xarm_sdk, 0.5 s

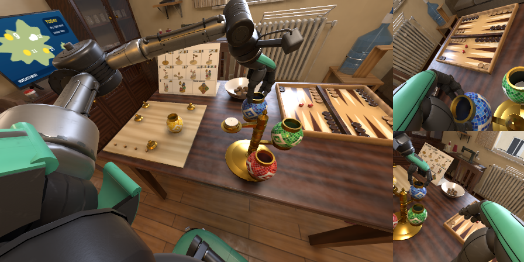R 512 -229 346, -10 37 -92, 73 66 19, 96, tips 15 -12 123, 21 106 124, 4 106 125, -13 107 122, -28 104 102. L 552 125 233, -1 -2 -100, -95 32 1, 45, tips 14 -13 124, 24 -73 125, 5 -73 125, -10 -42 56, -22 -42 51. Base. Head 35 37. Camera 154 50 475, 52 46 -72, 57 -81 -11
right.set_servo_cartesian([511.7, -228.7, 346.3, 168.6, -19.6, 135.7])
right.set_gripper_position(850)
right.move_thumb(15.0, -12.0, 123.1)
right.move_index(21.1, 105.6, 124.2)
right.move_middle(4.0, 106.2, 125.3)
right.move_ring(-12.5, 106.7, 121.6)
right.move_little(-28.1, 104.4, 102.2)
left.set_servo_cartesian([552.5, 124.9, 233.2, 179.5, -1.2, -108.4])
left.set_gripper_position(396)
left.move_thumb(14.4, -13.3, 124.4)
left.move_index(23.9, -73.2, 125.2)
left.move_middle(5.0, -72.9, 125.1)
left.move_ring(-10.2, -41.8, 56.3)
left.move_little(-21.9, -41.8, 50.9)
base.move(0.0, 0.0, 0.0)
head.move(35.5, 37.1)

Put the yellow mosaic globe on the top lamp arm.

right.set_servo_cartesian([511.7, -228.6, 346.4, 168.6, -19.6, 135.7])
right.move_thumb(14.9, -11.9, 123.1)
left.set_servo_cartesian([552.7, 125.0, 232.4, 179.5, -1.2, -108.4])
left.set_gripper_position(558)
left.move_thumb(15.4, -6.9, 124.4)
left.move_index(23.9, -84.8, 125.2)
left.move_middle(6.2, -84.5, 125.1)
left.move_ring(-10.1, -40.7, 62.5)
left.move_little(-21.0, -39.5, 56.1)
base.move(0.0, -0.1, 0.0)
